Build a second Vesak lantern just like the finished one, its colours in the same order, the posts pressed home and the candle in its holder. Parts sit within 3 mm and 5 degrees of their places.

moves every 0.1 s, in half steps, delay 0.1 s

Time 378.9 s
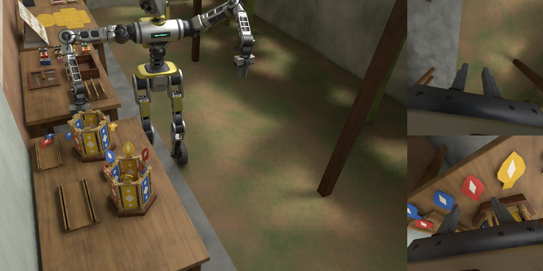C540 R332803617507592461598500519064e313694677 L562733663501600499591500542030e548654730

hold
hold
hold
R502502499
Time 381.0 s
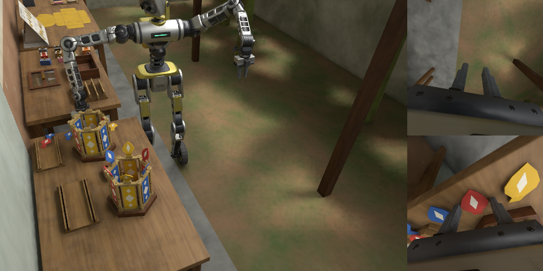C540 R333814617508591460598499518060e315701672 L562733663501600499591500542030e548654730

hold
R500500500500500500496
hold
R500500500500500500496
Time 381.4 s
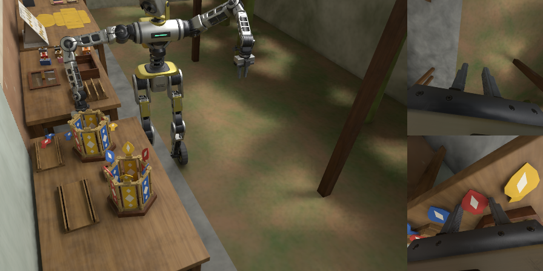C540 R333814617508591460598499518053e315701672 L562733663501600499591500542030e548654730

hold
R500500500500500500496
R500500500500500500505
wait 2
R500496500
R500492500
R500484500
R500478500
R498468501501500502500
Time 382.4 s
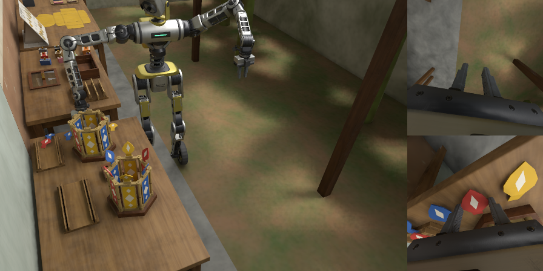C540 R333812617508591460598499518053e315700673 L562733663501600499591500542030e548654730

R496460502503498505500
R492448506507496510500
R490438507510494515500
R489428506513488520500e489468535
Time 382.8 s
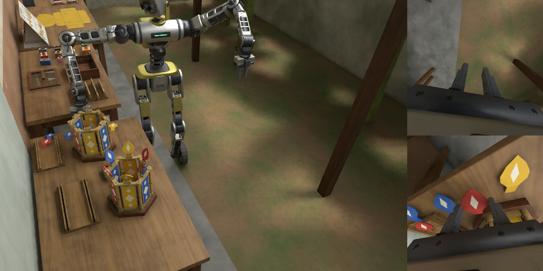C540 R332804617505593462598503519053e313694677 L562733663501600499591500542030e548654730

R490422503515484524500
R491422500516482526500
R492426498515480528500
R493430490512478527500
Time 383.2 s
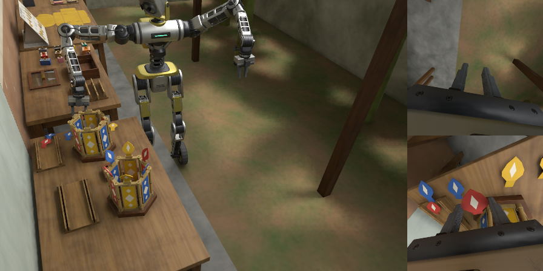C540 R329787618492596472594516530053e311688683 L562733663501600499591500542030e548654730

R493432486511476526500
R493436483511476526500
R496440480510476527500
R499444476509474525500
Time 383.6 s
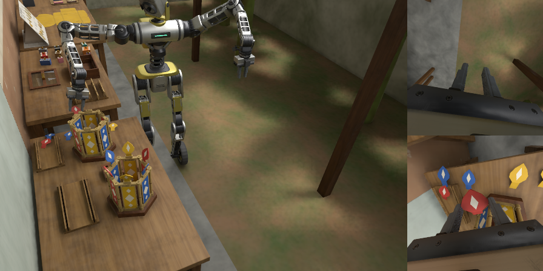C540 R328773616478595478583530548053e311686684 L562733663501600499591500542030e548654730

R499446473508474523500
R499448473508472523500
R500450470508472523500
R503452467507472521500
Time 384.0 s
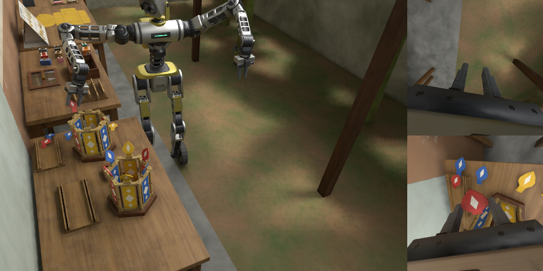C540 R328761610466591478565540564053e312688681 L562733663501600499591500542030e548654730

R502456465505472522500
R505460466505470522500
R506462465506470520500
R507466462506470520500
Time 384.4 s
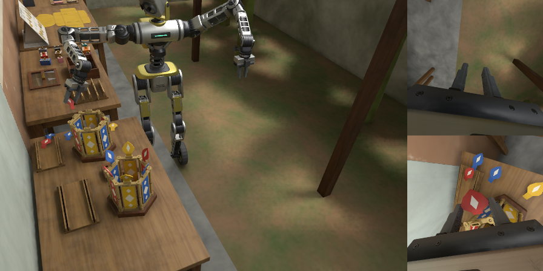C540 R329751603457586474543545578053e313691677 L562733663501600499591500542030e548654730

R509472461506470520500
R511476460506470520500
R512480462506470520500
R512486462506470520500
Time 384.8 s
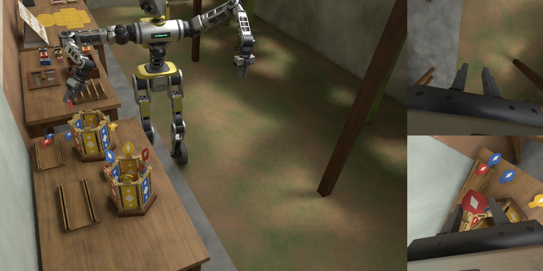C540 R330745595452581467518546587053e315695672 L562733663501600499591500542030e548654730

R513490461508470519500e512510476
R514494463508470519500
R514496463508470519500
R514498463509470520500
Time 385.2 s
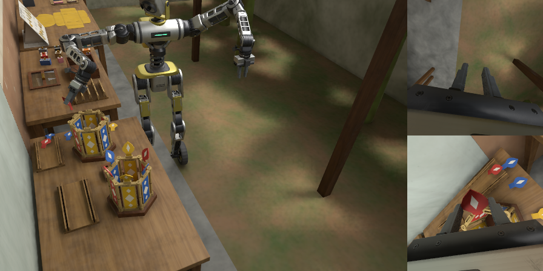C540 R333742587449576461492541591053e318698666 L562733663501600499591500542030e548653730

R514498463509470520500
R514500466510470519500
R514500466510472519500
R513502464511472521500
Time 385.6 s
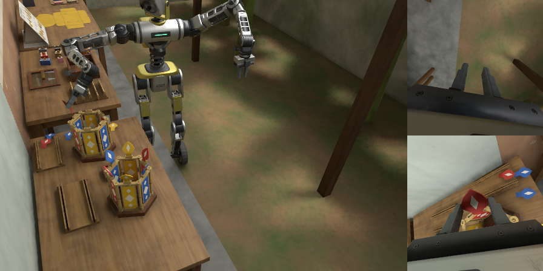C540 R336742579447572454466532589053e321701662 L562733663501600499591500542030e548653730

R513502464511472521500
R512504467511474521500e516504478
R513508468513476520500
R512510471515476519500
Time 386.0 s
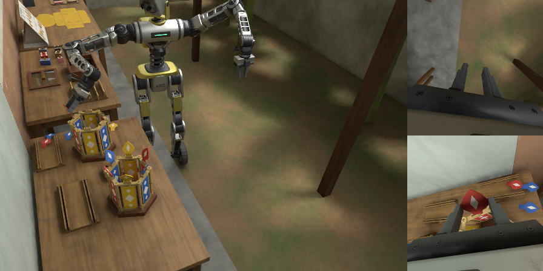C540 R339743572446568450445517582053e324703657 L562733663501600499591500542030e548654730

R511514474516480517500
R509518482511486512500
R506520490508490507500
R503516496
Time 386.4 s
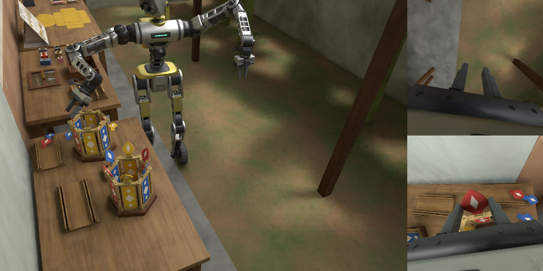C540 R341745566445566449433502574053e328705653 L562733663501600499591500542030e548654730

R502512499 L500500500
hold
hold
hold
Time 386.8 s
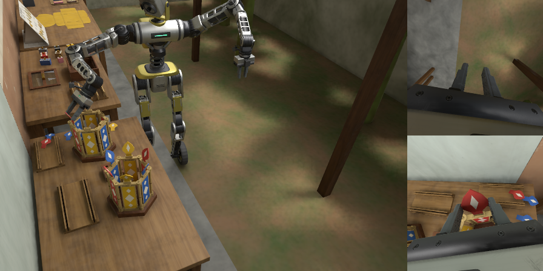C540 R342748566446566449431499572053e329706652 L562733663501600499591500542030e548654730

R500500500
R499502498
R499504498
R499508498
R500508500
R500508500
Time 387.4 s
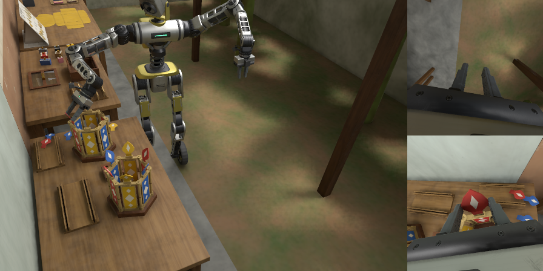C540 R341749566446566449431500572053e329706652 L562733663501600499591500542030e548654730

R500506500
hold
hold
hold
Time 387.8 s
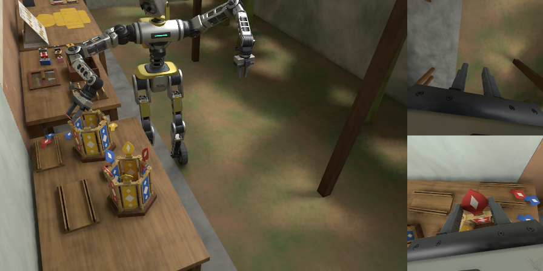C540 R341750566446566449431500572053e329707652 L562733663501600499591500542030e548654730

hold
R497502499
hold
R498504501
R500506500
R500508500
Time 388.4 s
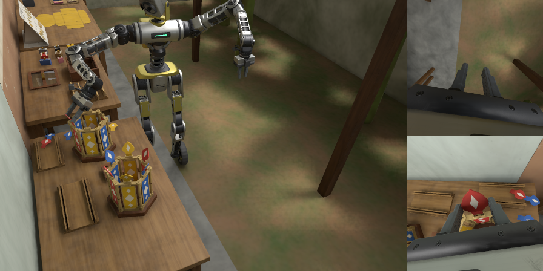C540 R341751566446566448431500573053e329707652 L562733663501600499591500542030e548654730

R501510502
hold
R501512502
hold
hold
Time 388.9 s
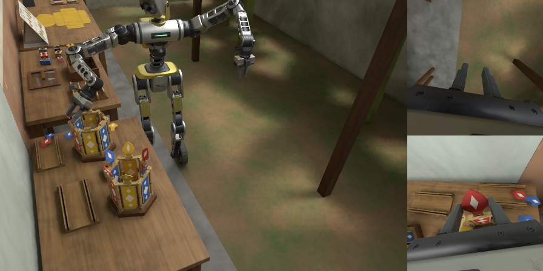C540 R341751566445565448431500573053e329707652 L562733663501600499591500542030e548654730

hold
R501508502
R501504502
R501500502
R500496500
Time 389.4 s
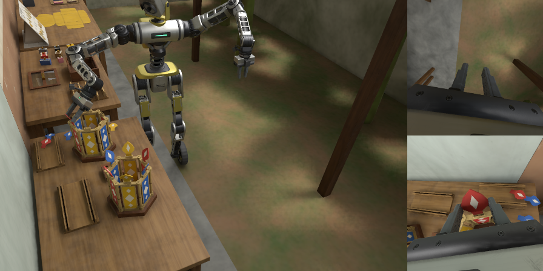C540 R341751566445566448431500572053e329707652 L562733663501600499591500542030e548654730

R500492500
R500496500
hold
R500504500
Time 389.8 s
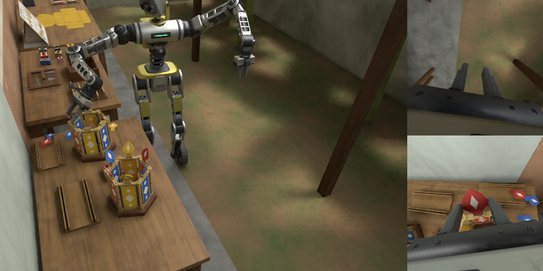C540 R341750566446566449431500573053e329707652 L562733663501600499591500542030e548654730

hold
hold
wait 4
R500502500
hold
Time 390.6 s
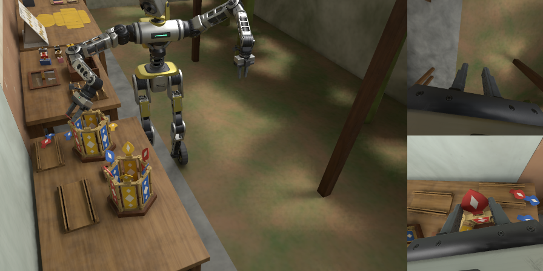C540 R341750566446566449431500572053e329707652 L562733663501600499591500542030e548654730

hold
R500502500
R500504500
hold
R500504500
